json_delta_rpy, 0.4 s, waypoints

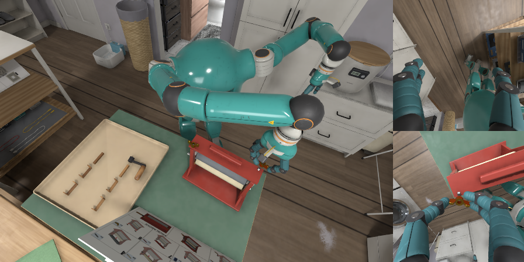R 543 4 272, 0 0 -100, -88 -47 0, 31, tips 0 -25 146, 12 17 145, -12 28 147. L 240 420 182, 0 0 -100, 42 -91 0, 126, tips 0 75 145, 12 -74 147, -12 -74 147. Base. Camera 727 -286 782, -55 19 -81, 26 96 5

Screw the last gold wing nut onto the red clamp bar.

{"right": {"position": {"x": 1.9, "y": -0.3, "z": -9.8}, "rotation": {"roll": -0.2, "pitch": 0.5, "yaw": 0.0}, "grip": 0.13, "thumb": {"thumb_x": 0.0, "thumb_y": 7.7, "thumb_z": -1.8}, "index": {"index_x": 0.0, "index_y": -0.3, "index_z": -0.1}, "middle": {"middle_x": 0.0, "middle_y": -12.5, "middle_z": -3.0}}, "left": {"position": {"x": 0.0, "y": 0.1, "z": 0.0}}}
